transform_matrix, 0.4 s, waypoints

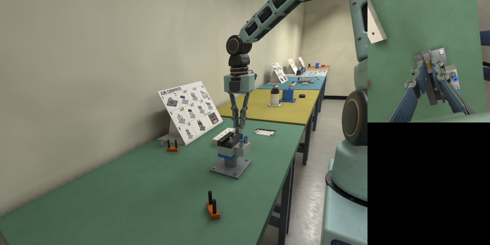R 389 -217 155, 0 -1 -100, -100 2 0, 13. Base. Camera 115 488 400, 58 -76 -30, -80 -59 -8
matrix: -0.020 -1.000 -0.003 0.389 -1.000 0.020 -0.006 -0.217 0.006 0.002 -1.000 0.155; gripper: 0.013
base: 0.000 0.000 0.000

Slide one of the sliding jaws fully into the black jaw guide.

matrix: -0.019 -1.000 -0.002 0.389 -1.000 0.019 -0.005 -0.216 0.005 0.001 -1.000 0.153; gripper: 0.001
